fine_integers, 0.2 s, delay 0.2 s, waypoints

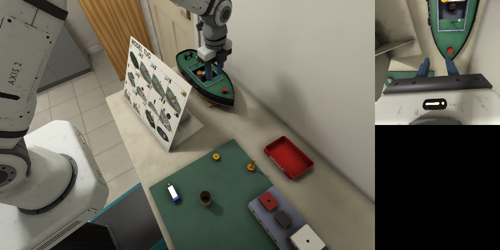R 682 22 202, 0 0 -100, 100 -6 0, 40. Base. Camera 307 -386 675, 28 50 -82, 79 -60 -10
68174,2179,20183,-22804,-21559,44,4018,0,0,0

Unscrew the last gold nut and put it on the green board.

69865,7734,20766,-25656,-18080,22,4018,17,-1,0
